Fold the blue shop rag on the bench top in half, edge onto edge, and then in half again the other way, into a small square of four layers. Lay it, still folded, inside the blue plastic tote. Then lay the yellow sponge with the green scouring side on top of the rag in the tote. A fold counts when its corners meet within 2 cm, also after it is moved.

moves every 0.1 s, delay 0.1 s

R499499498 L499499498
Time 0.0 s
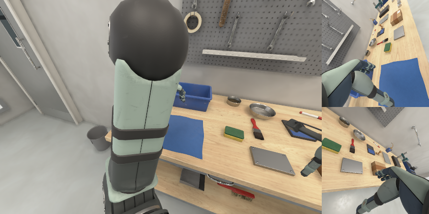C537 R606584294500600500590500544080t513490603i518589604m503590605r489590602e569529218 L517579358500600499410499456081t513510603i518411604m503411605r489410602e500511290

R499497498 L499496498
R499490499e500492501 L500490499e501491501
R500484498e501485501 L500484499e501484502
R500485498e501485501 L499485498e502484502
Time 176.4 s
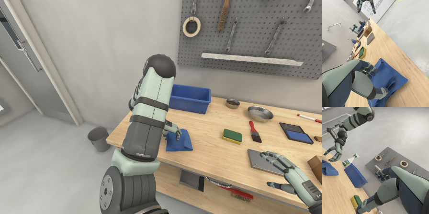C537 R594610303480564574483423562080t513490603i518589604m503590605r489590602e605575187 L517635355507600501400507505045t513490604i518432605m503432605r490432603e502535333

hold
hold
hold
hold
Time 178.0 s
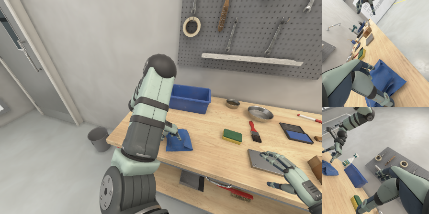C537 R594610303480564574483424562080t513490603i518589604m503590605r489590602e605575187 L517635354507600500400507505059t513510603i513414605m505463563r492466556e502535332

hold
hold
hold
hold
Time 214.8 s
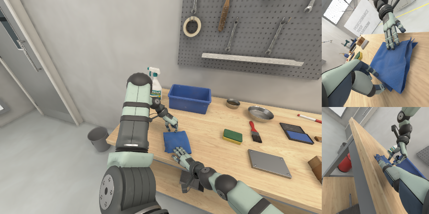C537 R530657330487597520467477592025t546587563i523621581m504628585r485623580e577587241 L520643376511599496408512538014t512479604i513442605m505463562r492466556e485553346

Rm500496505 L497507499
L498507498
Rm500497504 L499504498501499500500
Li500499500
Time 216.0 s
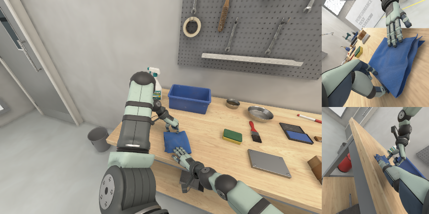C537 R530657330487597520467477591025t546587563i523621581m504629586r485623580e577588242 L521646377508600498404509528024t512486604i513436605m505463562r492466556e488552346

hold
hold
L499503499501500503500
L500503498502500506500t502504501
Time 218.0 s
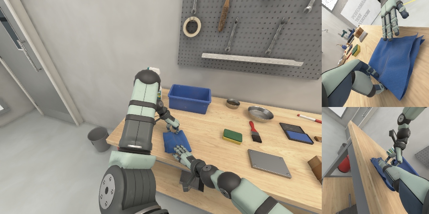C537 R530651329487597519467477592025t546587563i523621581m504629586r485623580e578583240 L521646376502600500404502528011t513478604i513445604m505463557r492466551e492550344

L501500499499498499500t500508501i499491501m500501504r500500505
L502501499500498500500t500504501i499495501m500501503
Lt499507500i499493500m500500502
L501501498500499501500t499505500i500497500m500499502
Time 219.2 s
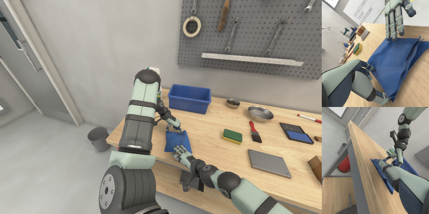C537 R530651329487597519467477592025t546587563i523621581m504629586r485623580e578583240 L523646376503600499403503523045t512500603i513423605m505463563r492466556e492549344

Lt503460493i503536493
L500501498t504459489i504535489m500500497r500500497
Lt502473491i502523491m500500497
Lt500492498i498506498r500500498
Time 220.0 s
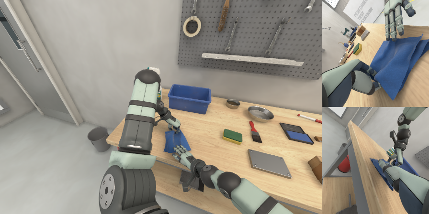C537 R530651329487597519467477592025t546587563i523621581m504629586r485623580e579583240 L523647376503600499403503523000t513468602i514453602m505463556r492466551e492549344

Lt500502501m500499498r500499498
Lt500502501i499497501m500499500r500499499
Lm500500502r500499501
Lt500503501i499495501m500500502
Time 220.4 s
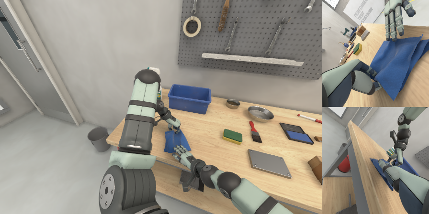C537 R530651329487597519467477592025t546587563i523621581m504629586r485623580e578583240 L523646376503600499403503523001t513471603i514452603m505462554r492465549e492549344

Lt500510501i499488502r500500503
Lt500520501i499479502m500502504r500501505
Lt500523501i499477501m500502504
Lt500521500i500480500m500501504r500501504
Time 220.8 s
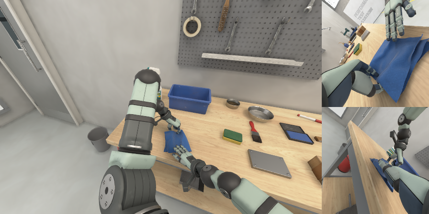C537 R530651329487597519467477592025t546587563i523621581m504629586r485623580e578583240 L523646376503600499403504524018t512482604i513439605m505464558r492466553e492549344

Lt500516499i500485499m500499504
Lt501512499i501491499
Li500499500
Lt501503500i500503501
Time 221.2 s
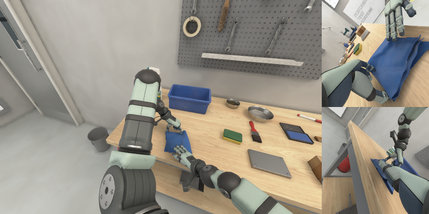C537 R530651329487597519467477592025t546587563i523621581m504629586r485623580e578583240 L523646376503600499403503524045t512499604i513421605m505464562r492466556e492549344

Lt500496501i500505501m500500499r500500499
Lt500496501
Lt500497501i500501500m499500500r500499500
hold
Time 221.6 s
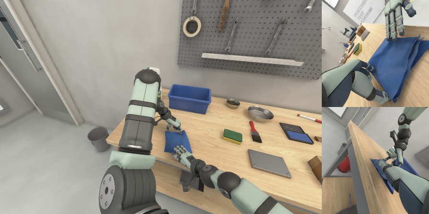C537 R530651329487597519467477592025t546587563i523621581m504629586r485623580e578583240 L523646376503600499403503524043t513500604i513425605m505463562r492466555e492549344

Lm500500499r500500499
Lm500500499r500500499
Li500499500m501500500
Lt500499500i500498500m500500501r500500501
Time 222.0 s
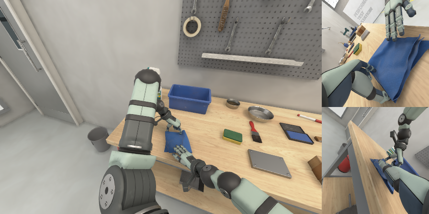C537 R530651329487597519467477592025t546587563i523621581m504629586r485623580e578583240 L523646376503600499403503523043t513500605i513424605m505463561r492466554e492549344

hold
L499497499t500503500i500495500
L499488498t500506500i500492500
L498481498500498499500t500504500i500496500
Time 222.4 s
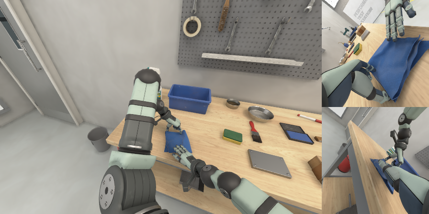C537 R530651329487597519467477592025t546587563i523621581m504629586r485623580e578583240 L523645376503600499403503523046t512501605i513421605m505463562r492466555e492549343

L495477497500496499500t500504500i500496500
L489476495500494499500t500505499i500496499
L483476494500490499500t500506498i500494498
L484481495500490499500t500504499
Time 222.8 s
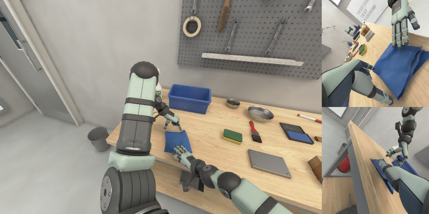C537 R530651329487597519467477592025t546587563i523621581m504629586r485623580e578583240 L520636375504600499401504516056t512507604i512414605m505463562r492466555e490542340

L491490497500494499500
hold
hold
hold
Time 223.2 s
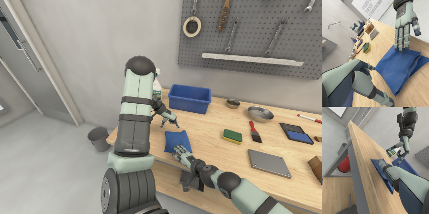C537 R530651329487597519467477592025t546587563i523621581m504629586r485623580e579583240 L517632375505600500400506508059t512510603i513415605m505463562r492466555e488537336

hold
Li502496499m500499508r500501503
Li503496499m499494525r499501518
Li504497499m498471540r498481541
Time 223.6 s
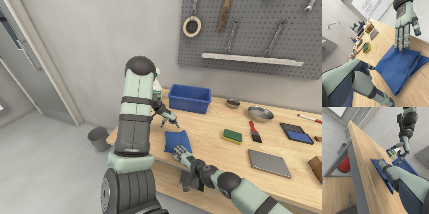C537 R530651329487597519467477592025t546587563i523621581m504629586r485623580e578583240 L517632374505600500400505508059t512510603i513413605m505464566r492467557e488537336

Li504499500m498454535r497451544
Lm499457519r499448529
Lm500470504
Lm501485500r500481498
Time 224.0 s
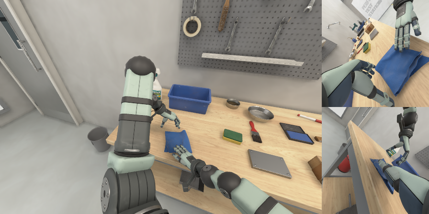C537 R530651329487597519467477592025t546587563i523621581m504629586r485623580e578583240 L517632374505600500400505508081t512510603i518411604m503420606r489423604e488537336

Lr500491499
R505499498 Lm500497500
R516499497
R525499497
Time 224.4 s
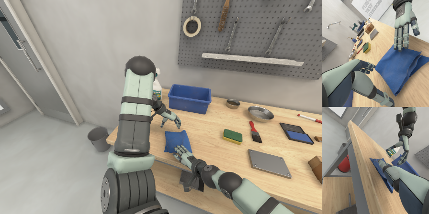C537 R531651328487597519467477592025t546587563i523621581m504629586r485623580e579583240 L517632374505600500400505508081t512510603i518411604m503410606r490410602e488537336

R528499497
R526500497 L500499492500500502500
R523503498 L501500480499500504500
R517506498 L501501471499499506500
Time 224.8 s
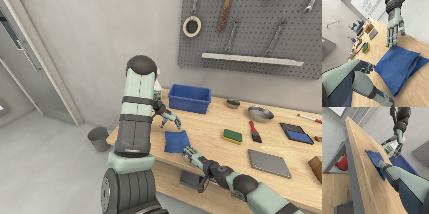C537 R543651328487597519467477592025t546587563i523621581m504629586r485623580e583582236 L517632372503600499400503508081t512510603i518411604m503410606r490410602e489537336

R510510498 L501501467498499507500
R504511498e499512501 L502501467498499507500
R500509499 L502501469498499507500
R500506500 L502502470498499507500
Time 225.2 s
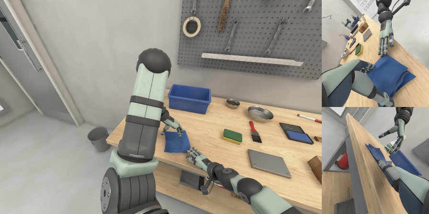C537 R547656328487597519467478592025t546587563i523621581m504629586r485623580e584585235 L517633359493600497400494506081t512510603i518411604m503410606r490410602e498531329

L505505472498499506500
Rm499499500 L508508478499499504500
L512511487
Rm499499500 L511511494
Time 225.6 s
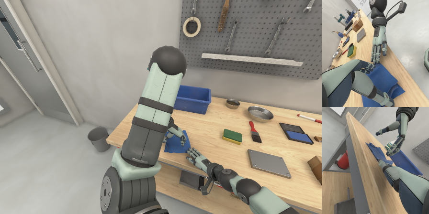C537 R547657328487597520467477592025t546587563i523621581m504629585r485623580e584587236 L520636349486599494401486505081t512510603i518411604m503410606r490410602e507529324

Rm499499499 L506506498
Rm499499499
Rm499499499 L499499498
Rm499499498
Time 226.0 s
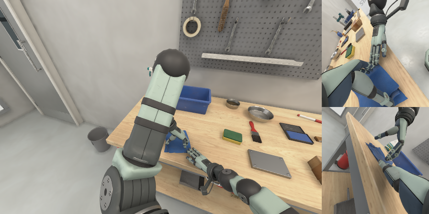C537 R547657328487597520467477591025t546587563i523621581m504629586r485623580e584587235 L523639348486599494401486505081t512510603i518411604m503410606r490410602e509530325

R499501498m499499498
R499502499m499500496
Rm499500498 L500502498502500500500
R500500498m499502497 L501509495508501499500
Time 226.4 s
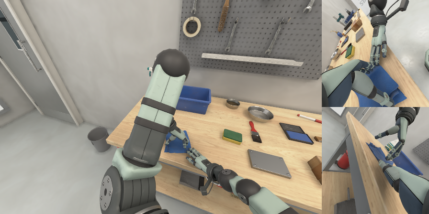C537 R547658328487597519467477592025t546587563i523621581m503629582r485623580e584587235 L522639348486599494401486505081t512510603i518411604m503410606r490410602e509530325

Rm500500501 L501513494510501499500
Rm500502498 L499511495506501500500
Rm501498504 L495507498
Rm501498504 L490503499
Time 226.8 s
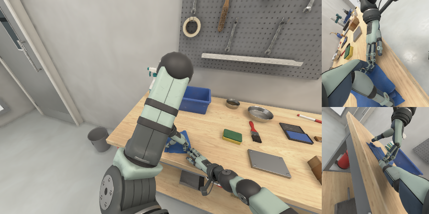C537 R547658328487597519467477592026t546587563i523621581m503631581r485623580e584587235 L523644347486599504401486505081t512510603i518411604m503410605r490410602e511532325

L486501499
Ri499499501 L485501499m501503501
Rm499498503 L485501499m501504501
Rm499498503 L486500498m501505501
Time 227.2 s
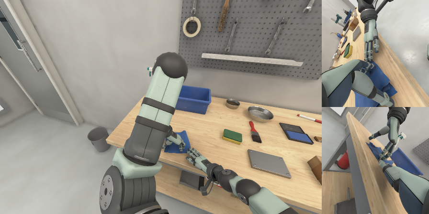C537 R547658328487597520467477592025t546587563i523621581m504630584r485623580e584587236 L518645347487599505401487505081t512510603i518411604m503407605r490410602e509533328

R500500499m499498504 L485500499m501506501
L485501499i499500500m501506501
Rm498497504 L485501499m500506501
Rm498498503 L484500499m500507501
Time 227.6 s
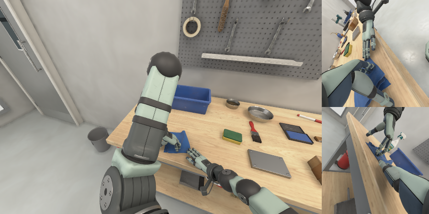C537 R547658328487597520467477591025t546587563i522620581m505630585r485623580e584587236 L512645347487599505401487505081t512510603i518411604m504407605r490410602e505533329

Rm498497504 L484500499
L486501499m500507501
Rm498497503 L488501499i501500500
L490501500
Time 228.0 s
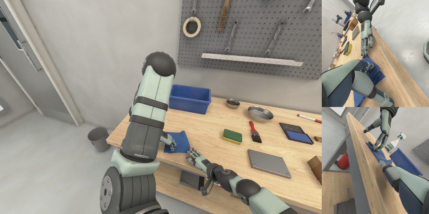C537 R547658328487597520467477591025t546587563i522620581m504630585r485623580e584587236 L507645347488599505401487505081t512510603i517410604m503411605r490410602e502533331

L491501500
Rm497497503 L492501499
L492501499i500501500m501504501
L492501499
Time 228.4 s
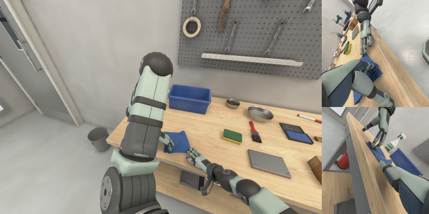C537 R547658328487597520466477591025t546587563i522620581m504630585r485623580e584587236 L504645347488599505401487505081t512510603i518411604m503411605r490410602e500534332

Rm498496503 L492501500
L492501500
Rm498496504 L493501499
L494501499i500498500m500505502
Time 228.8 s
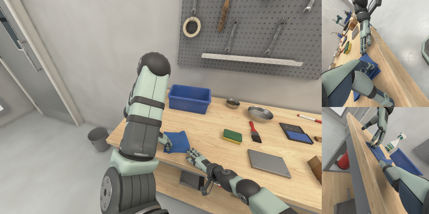C537 R547658328487597520466477591025t546587563i522620581m504629585r485623580e584587236 L501645347488599505401488505081t512510603i518412605m504410605r490410602e498534332

Ri500499501m498496505 L495501499
L495502499
L494502500
L493502500m500507501
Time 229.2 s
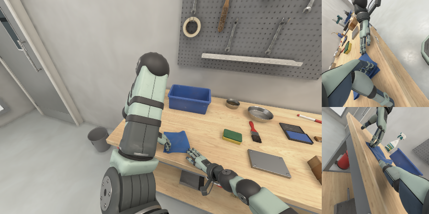C537 R547658328487597520466477591025t546587563i522620582m504629585r485623580e584587236 L500645347488599505401488505081t512510603i518410604m504408605r490410602e497534333

L493501500
L492501500m500509501
Ri500501500 L493496501m500509501
L495487501i500502501
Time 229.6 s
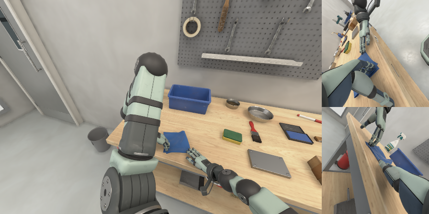C537 R547658328487597520466477591025t546587563i523620582m504629585r485623580e584587236 L498644348488599505401488505081t512510603i518409604m504409605r490410602e496534333

Rm497496505 L503482504
L513484508m500497500
L521488512m500494499
L524492515
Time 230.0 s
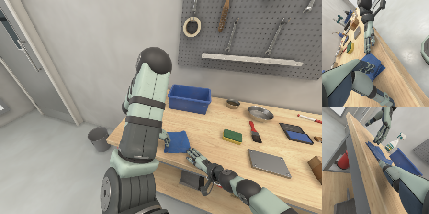C537 R547658328487597520467477591025t546587563i523621581m503629586r485623580e584587236 L502638351487599505401486505081t512510603i518411604m504415606r490410602e499530329

Rm499496504 L520495513
L510497506
hold
hold
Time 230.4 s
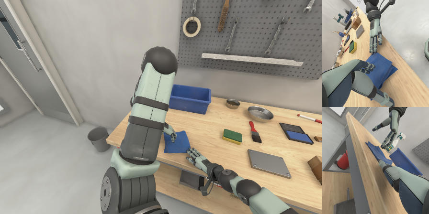C537 R547658328487597520467477591025t546587563i523621581m503629585r485623580e584587235 L508637355486599504401486505081t512510603i518411604m504411605r490410602e502530327

hold
R500493497m500496504
R500486495
R500483488
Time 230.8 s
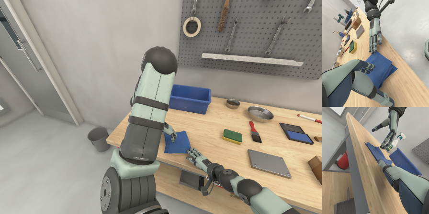C537 R547656328487597520467477592024t546587563i523621581m502626588r485623580e584586235 L508637355486599504401486505081t512510603i518411604m504411605r490410602e502529327

R499483480m501502498
R499483474m501503497
R499485474m501503497
R499491484
